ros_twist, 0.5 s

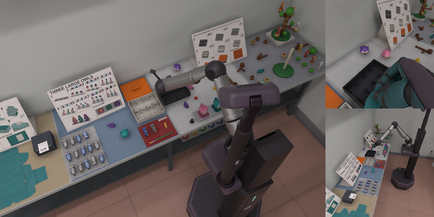R 662 148 197, 47 15 -87, 31 -95 0, 0, tips 15 41 124, 16 56 125, 7 45 63, -10 43 56, -22 42 50. Base. Camera -401 581 1526, 54 -21 -81, -42 -91 -5

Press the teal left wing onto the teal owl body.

twist: {linear: {x: 0.000, y: 0.002, z: 0.000}, angular: {x: 0.00, y: 0.00, z: 0.00}}
gripper: {position: 0.000}
thumb: {thumb_x: 0.000, thumb_y: 0.000, thumb_z: 0.000}
index: {index_x: 0.000, index_y: 0.000, index_z: 0.000}
middle: {middle_x: 0.000, middle_y: 0.000, middle_z: 0.000}
ring: {ring_x: 0.000, ring_y: 0.000, ring_z: 0.000}
little: {little_x: 0.000, little_y: 0.000, little_z: 0.000}
cmd_vel: {linear: {x: -0.004, y: -0.020}, angular: {z: 0.000}}
